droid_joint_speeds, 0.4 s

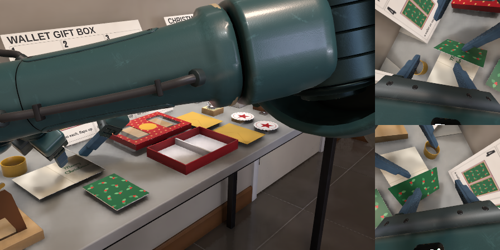R joints 71 -2 -86 62 -136 47 -4, 611 143 70, 58 40 -71, 82 -29 50, 80. L joints 74 53 -92 88 -99 30 -45, 609 226 67, 57 -41 -71, -82 -28 -50, 80. Torso joints 356. Base. Camera -86 539 398, 64 -67 -37, -73 -69 -1

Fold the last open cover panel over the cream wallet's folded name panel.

[-0.05, -0.09, -0.03, -0.15, -0.04, -0.08, -0.01, 0.27, 0.10, 0.08, -0.09, 0.22, -0.48, 0.24, 0.33, 0.27, 0.000, 0.000, 0.000, 0.000]
